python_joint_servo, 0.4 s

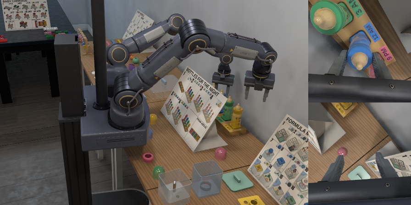R joints 7 38 8 70 -11 64 -62, 595 -221 325, 13 26 -96, 89 -45 0, 62. L joints 5 66 12 59 -36 61 -103, 630 182 132, 1 0 -100, -84 54 0, 48. Torso joints 594. Base. Camera -95 -1354 954, 20 86 -47, 98 -21 3
right.servo_j([0.127, 0.659, 0.147, 1.230, -0.187, 1.126, -1.073])
right.gripper.move(0.062)
left.servo_j([0.085, 1.150, 0.214, 1.024, -0.637, 1.065, -1.803])
left.gripper.move(0.048)
torso.move(0.594)
base.move(0.000, 0.000, 0.000)

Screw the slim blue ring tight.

right.servo_j([0.127, 0.658, 0.147, 1.231, -0.187, 1.125, -1.073])
left.servo_j([0.087, 1.153, 0.216, 1.027, -0.640, 1.062, -1.815])
left.gripper.move(0.060)
